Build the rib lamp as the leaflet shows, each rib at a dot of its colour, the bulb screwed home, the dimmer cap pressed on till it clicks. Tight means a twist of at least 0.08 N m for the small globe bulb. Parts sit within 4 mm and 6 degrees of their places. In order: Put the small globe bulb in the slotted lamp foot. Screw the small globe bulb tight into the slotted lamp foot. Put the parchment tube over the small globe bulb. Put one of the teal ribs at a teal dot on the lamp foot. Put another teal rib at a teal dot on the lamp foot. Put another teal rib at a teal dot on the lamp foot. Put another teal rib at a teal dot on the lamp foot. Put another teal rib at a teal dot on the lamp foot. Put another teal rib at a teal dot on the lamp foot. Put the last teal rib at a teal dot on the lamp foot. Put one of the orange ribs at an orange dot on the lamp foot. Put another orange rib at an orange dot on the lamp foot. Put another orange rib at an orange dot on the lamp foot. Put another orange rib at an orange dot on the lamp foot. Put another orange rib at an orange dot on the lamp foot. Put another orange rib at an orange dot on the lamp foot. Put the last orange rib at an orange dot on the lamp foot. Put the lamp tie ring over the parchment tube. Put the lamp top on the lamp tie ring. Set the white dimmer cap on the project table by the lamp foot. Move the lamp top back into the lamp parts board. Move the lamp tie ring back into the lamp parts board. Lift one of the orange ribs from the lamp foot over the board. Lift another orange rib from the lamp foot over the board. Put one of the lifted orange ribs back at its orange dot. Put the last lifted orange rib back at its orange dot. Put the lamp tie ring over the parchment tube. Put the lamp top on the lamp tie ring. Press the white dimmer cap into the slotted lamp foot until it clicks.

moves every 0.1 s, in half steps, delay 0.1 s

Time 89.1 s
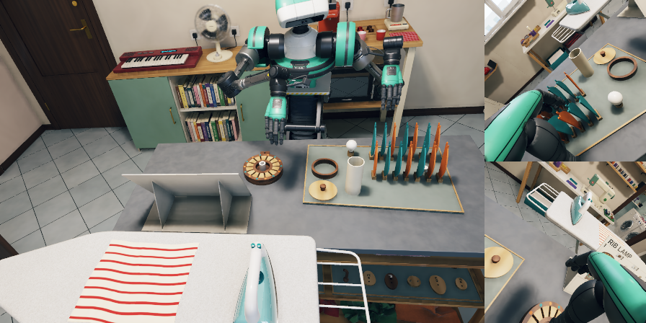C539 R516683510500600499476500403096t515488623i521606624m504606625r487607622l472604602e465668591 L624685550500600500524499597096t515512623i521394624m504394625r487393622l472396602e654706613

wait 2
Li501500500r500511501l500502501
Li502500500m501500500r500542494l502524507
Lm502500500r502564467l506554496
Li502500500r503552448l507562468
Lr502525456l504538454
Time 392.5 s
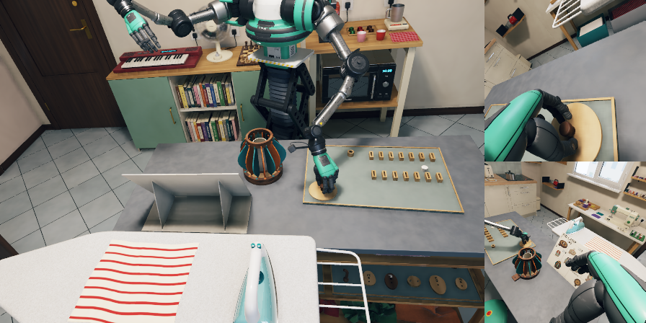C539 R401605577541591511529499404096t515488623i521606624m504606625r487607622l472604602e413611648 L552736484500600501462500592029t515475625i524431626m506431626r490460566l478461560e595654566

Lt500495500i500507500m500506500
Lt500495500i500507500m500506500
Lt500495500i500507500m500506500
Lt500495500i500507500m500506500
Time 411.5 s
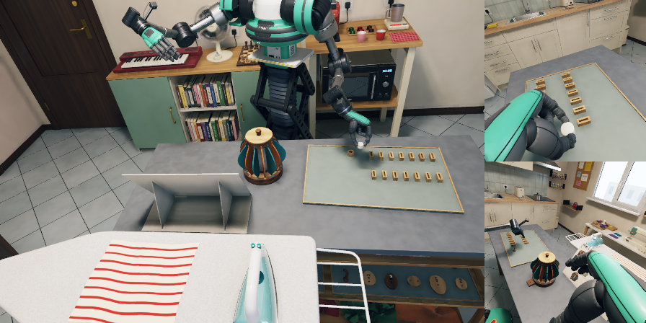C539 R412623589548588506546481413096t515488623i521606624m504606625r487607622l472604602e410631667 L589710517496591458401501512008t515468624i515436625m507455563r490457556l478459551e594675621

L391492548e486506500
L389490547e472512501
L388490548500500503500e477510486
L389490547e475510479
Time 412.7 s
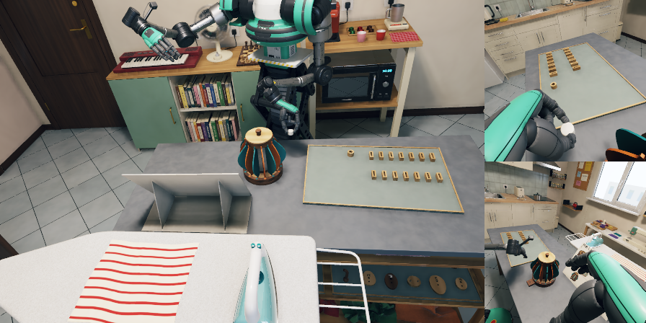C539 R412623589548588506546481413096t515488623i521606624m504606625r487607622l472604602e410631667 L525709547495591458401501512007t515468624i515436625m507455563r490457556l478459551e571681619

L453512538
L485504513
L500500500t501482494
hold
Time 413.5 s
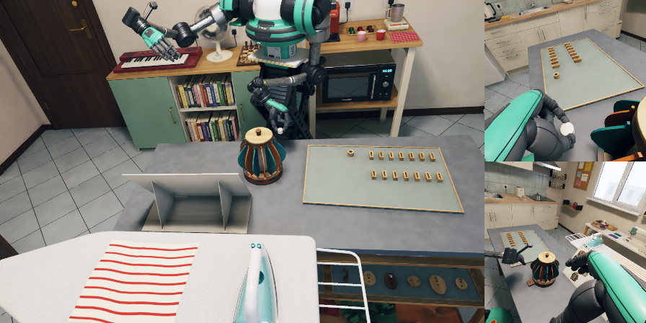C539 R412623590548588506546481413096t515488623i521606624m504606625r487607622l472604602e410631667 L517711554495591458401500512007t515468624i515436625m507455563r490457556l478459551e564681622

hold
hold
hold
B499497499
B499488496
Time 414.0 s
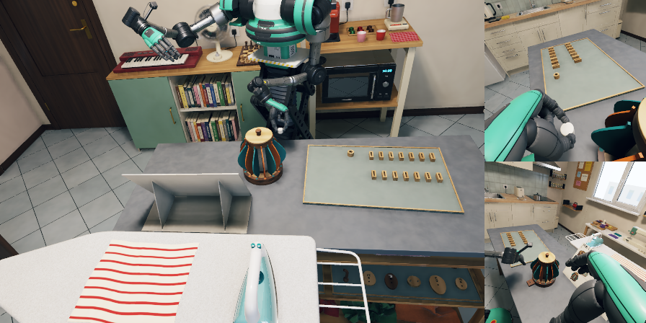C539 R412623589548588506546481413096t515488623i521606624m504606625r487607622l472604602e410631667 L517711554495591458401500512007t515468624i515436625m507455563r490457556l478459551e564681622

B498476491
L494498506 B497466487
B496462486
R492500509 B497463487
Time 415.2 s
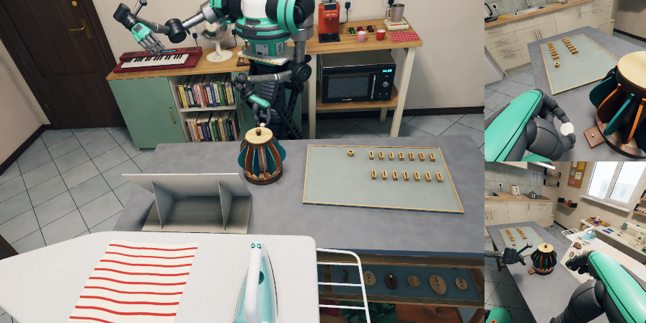C539 R394623609548588504541481411096t515488623i521606624m504606625r487607622l472604602e396631687 L498711568493591458402500517007t515468624i515436625m507455563r490457556l478459551e547681634

hold
hold
L504516487500504500500
L502534477500510500500
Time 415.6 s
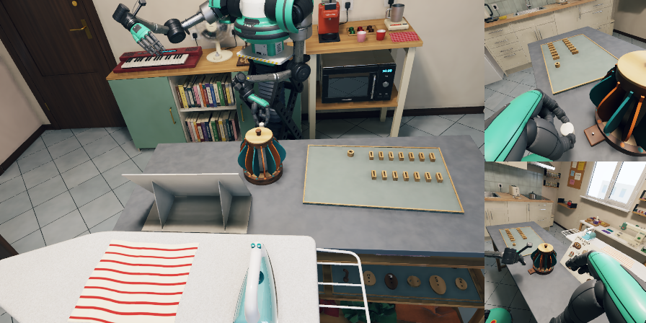C539 R394623609548588504541481411096t515488623i521606624m504606625r487607622l472604602e396631687 L497711568493591458402500518007t515468624i515436625m507455563r490457556l478459551e548681634

L501546470500514500500
L501550467500514500500
L502554466500514500500
L502552463501516501500
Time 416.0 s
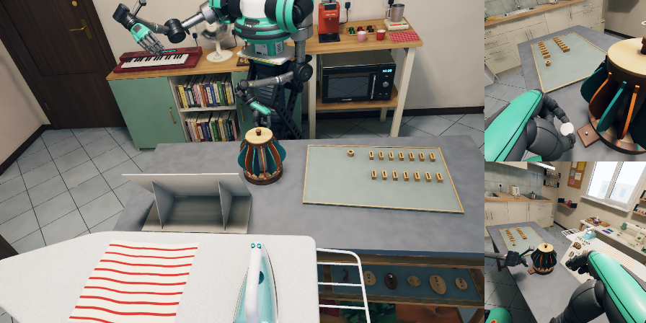C539 R394623609548588504541481411096t515488623i521606624m504606625r487607622l472604602e396631687 L498721562489591459404501526007t515468624i515436625m507455563r490457556l478459551e550681632

L503548467501514501500
L502540472499512501500
L501524484499508501500
hold
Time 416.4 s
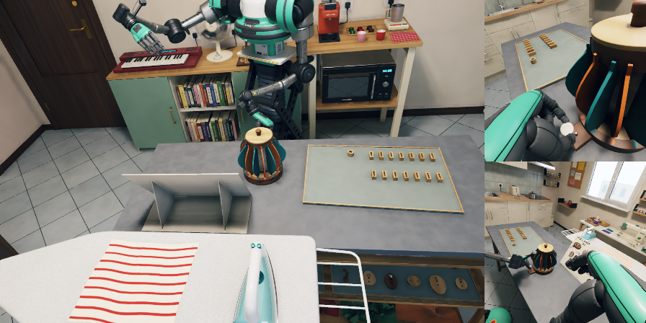C539 R394623609548588504541481411096t515488623i521606624m504606625r487607622l472604602e396631687 L498730556485591461406500534007t514468624i515436625m507455563r490457556l478459551e552681629

hold
hold
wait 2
L499500501
hold
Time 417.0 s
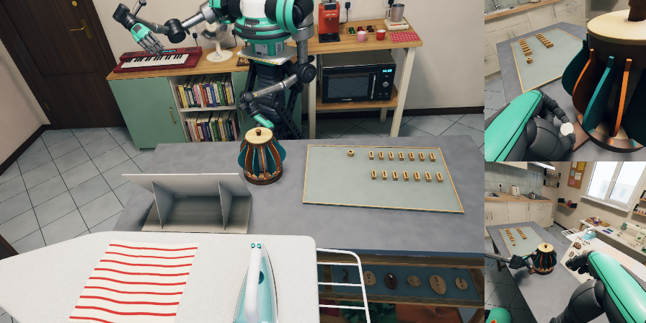C539 R394623609548588504541481411096t515488623i521606624m504606625r487607622l472604602e396631687 L498731556484591461407500536007t514468624i515436625m507455563r490457556l478459551e553681629

hold
hold
L494504492
L491510483
L491512480
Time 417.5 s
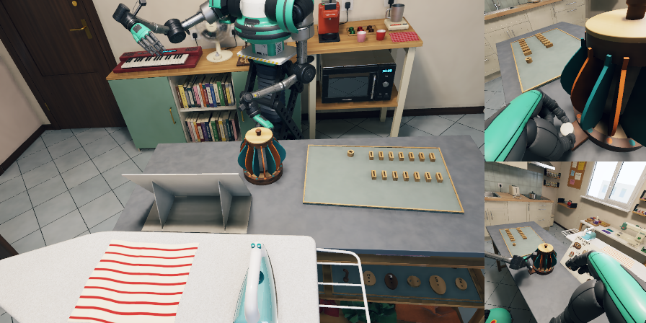C539 R394623609548588504541481411096t515488623i521606624m504606625r487607622l472604602e396631687 L497732554484591461407500536007t514468624i515436625m507455563r490457556l478459551e551681628

L494512486e494500483
L497512492e501500482
L500512497e505500483
L500512500e507500484
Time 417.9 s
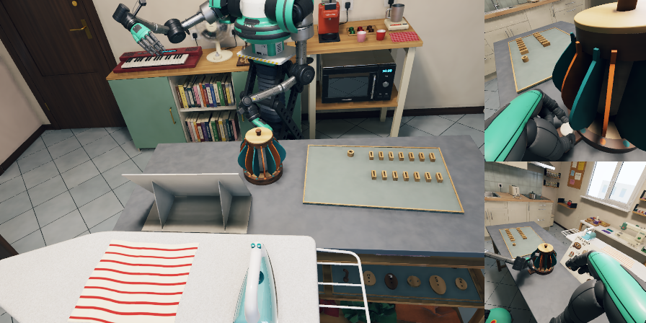C539 R394623609548588504541481411096t515488623i521606624m504606625r487607622l472604602e396631687 L496734552485591461407500536007t514468624i515436625m507455563r490457556l478459551e551681625

L501512501e505498486
Le504498490
hold
hold
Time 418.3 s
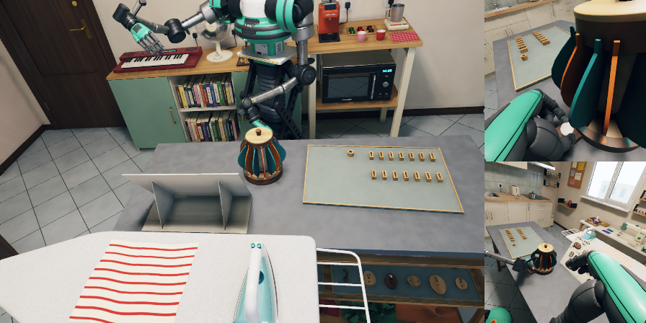C539 R394623609548588504541481411096t515488623i521606624m504606625r487607622l472604602e396631687 L496736552485591460407500536007t515468624i515436625m507455563r490457556l478459551e552681623

hold
L500496500
L500490500
L500486500
L500486500
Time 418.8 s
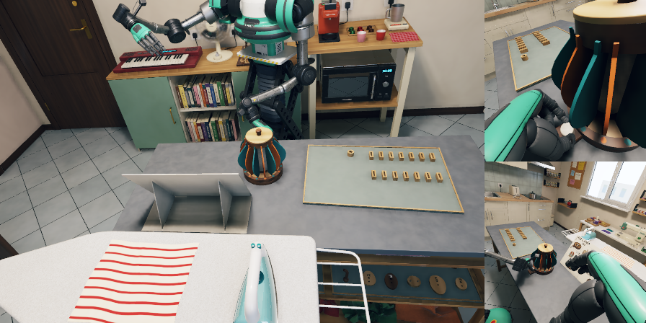C539 R394623609548588504541481411096t515488623i521606624m504606625r487607622l472604602e396631687 L496734552484591461407499536007t514468624i515436625m507455563r490457556l478459551e552681623

hold
L500496500
hold
L500498500t503482494
hold
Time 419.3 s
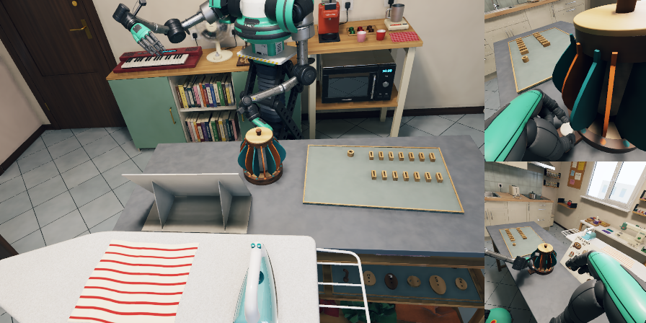C539 R394623609548588504541481411096t515488623i521606624m504606625r487607622l472604602e396631687 L496733552484591461407500536007t514468624i515436625m507455563r490457556l478459551e552681623

L500502500
L500506500
L499508499
L500508500
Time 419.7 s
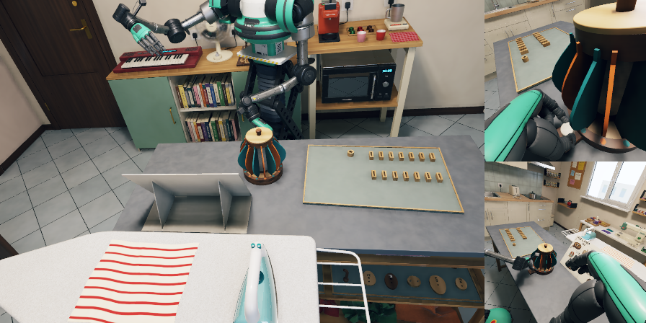C539 R394623609548588504541481411096t515488623i521606624m504606625r487607622l472604602e396631687 L496734552484591461407500536007t515468624i515436625m507455563r490457556l478459551e552681623

L500506500
hold
hold
hold
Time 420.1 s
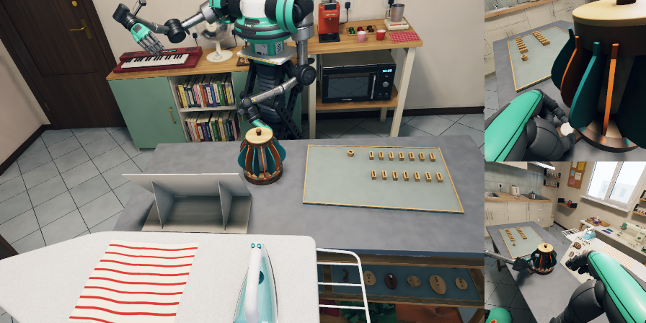C539 R394623609548588504541481411096t515488623i521606624m504606625r487607622l472604602e396631687 L496735552485591461407500536007t515468624i515436625m507455563r490457556l478459551e552681623

L500490500
L500482500
L503484500
hold
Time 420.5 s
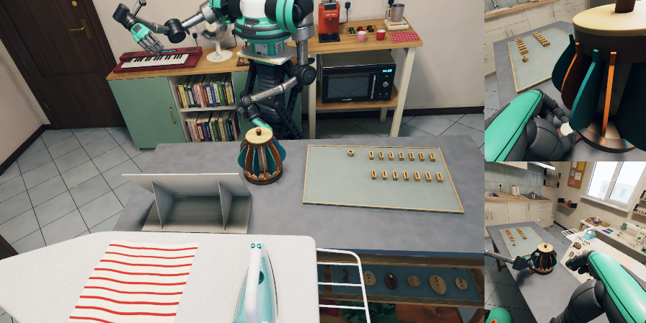C539 R394623609548588504541481411096t515488623i521606624m504606625r487607622l472604602e396631687 L496732552484591461407499536007t515468624i515436625m507455563r490457556l478459551e552681623

hold
hold
L499504499
L499508499499500501500
L500510500
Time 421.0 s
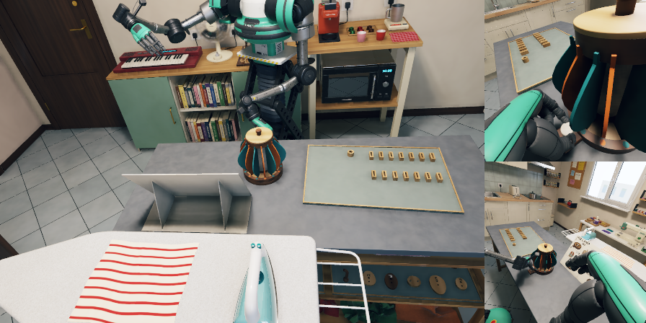C539 R394623609548588504541481411096t515488623i521606624m504606625r487607622l472604602e396631687 L496733552484591461407499536007t515468624i515436625m507455563r490457556l478459551e552681623

L501510501
L500508500
hold
hold
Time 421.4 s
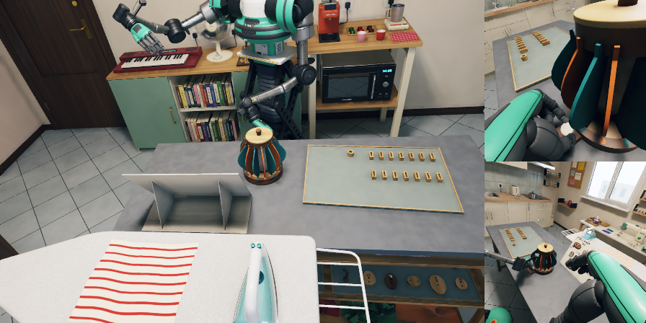C539 R394623609548588504541481411096t515488623i521606624m504606625r487607622l472604602e396631687 L496735552484590460407499536007t515468624i515436625m507455563r490457556l478459551e552681623

hold
L500504500t503472488i505527488m500500501r500500501
L500510500t505462481i507536481
L500512500t505462480i507537480
L501512501t505462480
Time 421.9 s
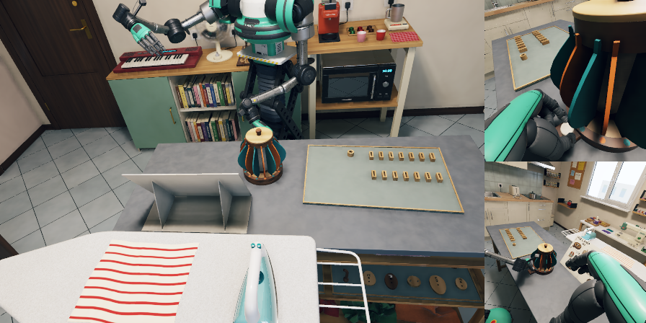C539 R394623609548588504541481411096t515488623i521606624m504606625r487607622l472604602e396631687 L496736551484590460407499536006t515467623i516436625m507455563r490457556l478459551e552681623

L501512501m500500499r500500499
L503510503
hold
hold
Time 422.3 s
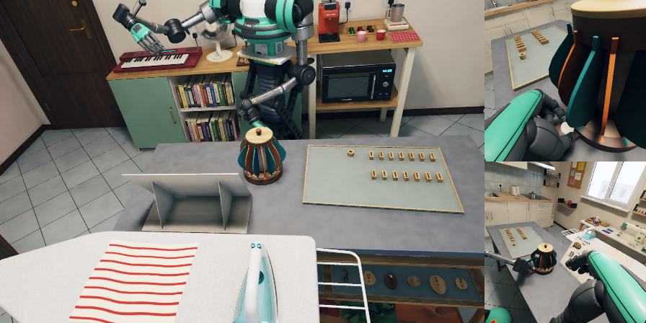C539 R394623609548588504541481411096t515488623i521606624m504606625r487607622l472604602e396631687 L496737551484590459407499536006t516467623i516436625m507455563r490457556l478459551e551681623

L504504504t503468485i505532485
L503498503t502475490i504525490
L503494503t501480493i502521493
L501492501t502483494i498518493
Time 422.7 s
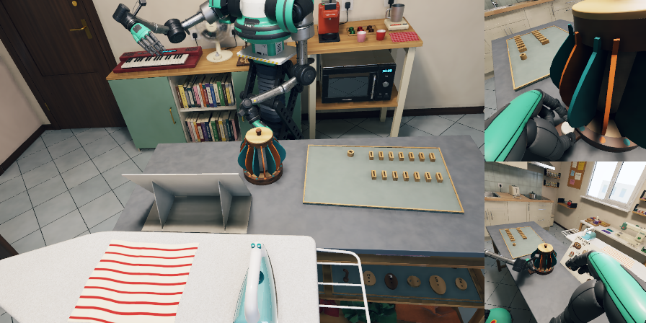C539 R394623609548588504541481411096t515488623i521606624m504606625r487607622l472604602e396631687 L496736552484590460407499536004t513466623i526438625m507455563r490457556l478459551e552681623

Lt503494498i493504498
L500496500i499504499
Lt504509504i498490504m500501512r500503510l501502509
Lt503505504i498494504
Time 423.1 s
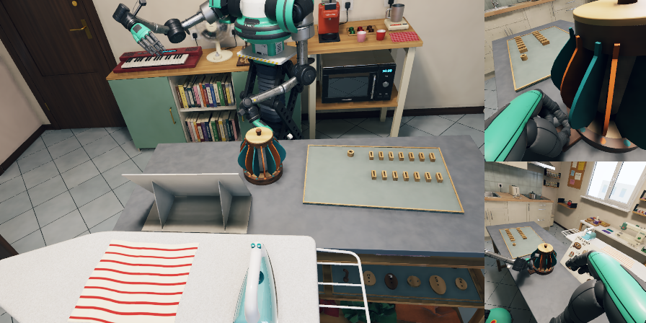C539 R394623609548588504541481411096t515488623i521606624m504606625r487607622l472604602e396631687 L496735552484590460407499536000t512456620i517448622m507455563r490457556l478459551e552681623

Li499496503
L500504500t500498502i500502501
L500510500t501496500i501505500
L500514500t500495500i500506500
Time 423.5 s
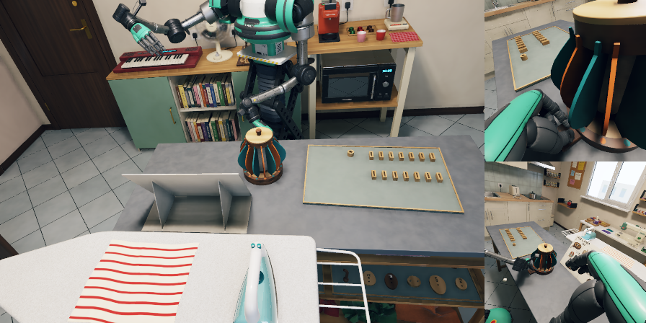C539 R394623609548588504541481411096t515488623i521606624m504606625r487607622l472604602e396631687 L496736552484590460407499536000t515460625i516443626m507456574r490460566l479461560e552681623

L500514500i500506500
L500510500t500494498i501506498
Lt502479492i504520491m500500497r500499498l500500498
Lt504470486i506528485r500500497
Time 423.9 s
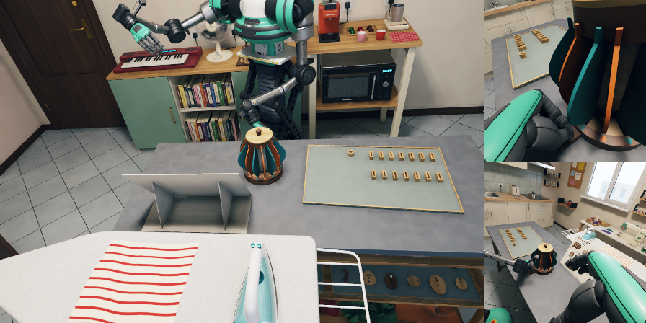C539 R394623609548588504541481411096t515488623i521606624m504606625r487607622l472604602e396631687 L496738552484590460407499536000t515459625i517448626m507456574r490460566l479461560e551681623

Lt506461478i508535477m500500497r500500497l500500497
Lt507461477i509537475m500500497r500500497
L500494500t506468483i506530482m500500497r500500497l501499498
L500490500t507475489i505524488m500500497r500500497l501499498
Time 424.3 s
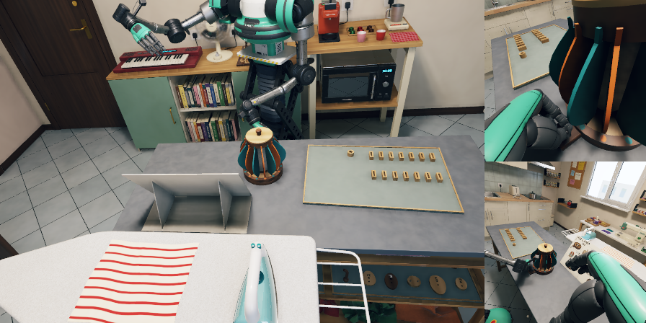C539 R394623609548588504541481411096t515488623i521606624m504606625r487607622l472604602e396631687 L496738552484590460407499536000t511455623i517450625m507456570r490460562l479461556e551681623

L501490501t507480491i504520490m500500497r500500497l501499498
Lt507482493i503517492m500500497l500500498
Lt506484494i503516493m500500497r500499497l500500498
Lt505485494i503515493m500500497l500500498
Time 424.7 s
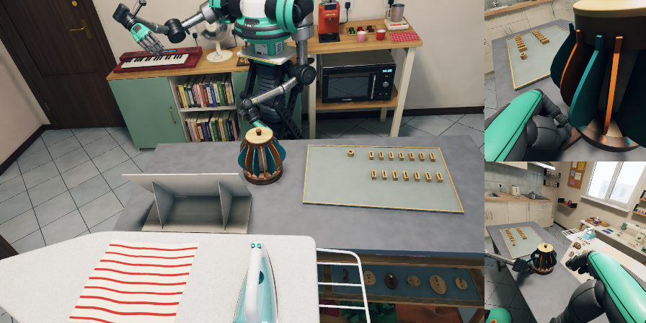C539 R394623609548588504541481411096t515488623i521606624m504606625r487607622l472604602e396631687 L496737552484590460407499536000t512456624i517448625m507456566r490460559l479460553e552681623

Lt504486495i502514494m500500497l500499498
L500496500t504487495i502513495m500499498r499499499
L500490500
L500490500t504493497i502509497m500500501r500499501l500500501
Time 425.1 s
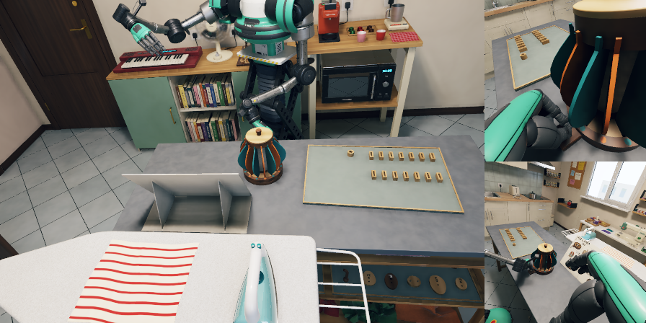C539 R394623609548588504541481411096t515488623i521606624m504606625r487607622l472604602e396631687 L496736552484590460407499536000t512456624i517447626m507455563r490459557l479459552e552681623

Lt503507500i499496499m500501506r500501504l500500503
Lt502518501i498485500m500501509r500501508l501503505
Lt502518501i498483500m499499507r500501507l501502506
Li498487500m499500506l500501504
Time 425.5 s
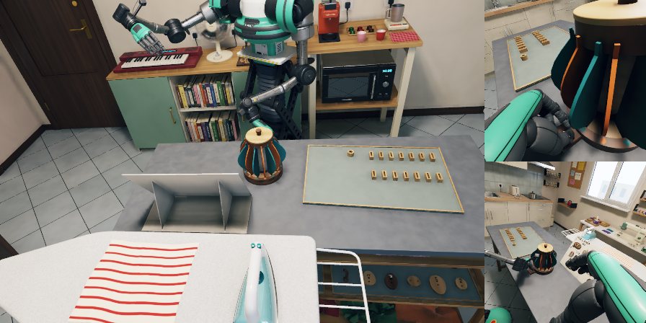C539 R394623609548588504541481411096t515488623i521606624m504606625r487607622l472604602e396631687 L496735552484590460407499536008t515470625i517436626m506456571r490460564l479461557e552681623

Lt500506500m500500502r500500502l500500503
Lm500500502
Lm500500501r500500501
hold
hold
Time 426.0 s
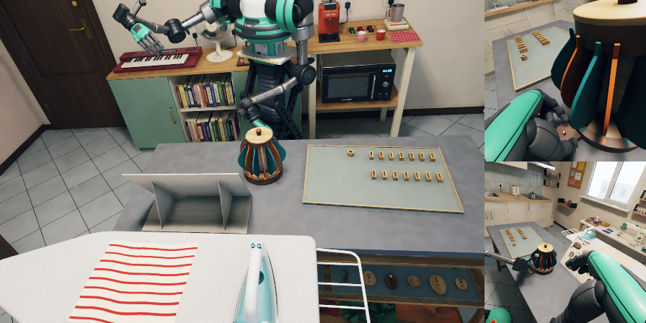C539 R394623609548588504541481411096t515488623i521606624m504606625r487607622l472604602e396631687 L496735552484590460407499536017t515475625i515431625m506456574r490460566l479461560e552681623

L500488500e506500494
L500472500t500497500i500501500e507500493
L501474499t500494500i500504500
Lt500494500
Lt500494500i500504500
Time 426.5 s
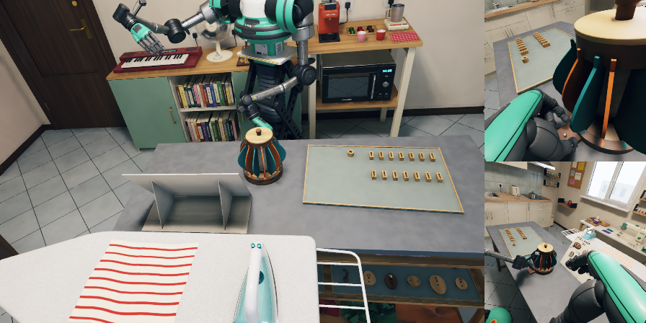C539 R394623609548588504541481411096t515488623i521606624m504606625r487607622l472604602e396631687 L496731552484590460407499536012t515472625i516433625m506456574r490460566l479461560e553681623

Lt500495500i500504500
Lt500495500i500504500
Lt500495500i500504500
Lt500495500i500504500
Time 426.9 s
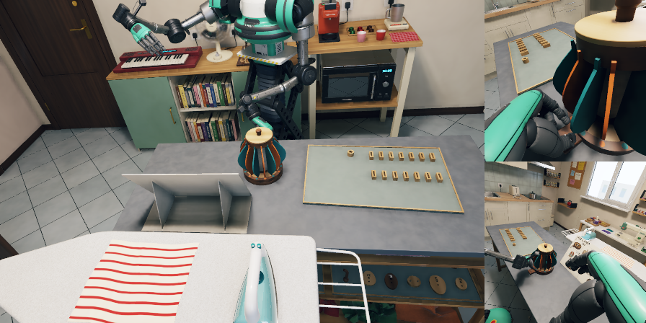C539 R394623609548588504541481411096t515488623i521606624m504606625r487607622l472604602e396631687 L496731552484590460407499536005t515466625i516437625m506456574r490460566l479461560e553681623

Lt500495500i500504500
Lt499495500i500505500
Lt499495499i500505500
Li501505500
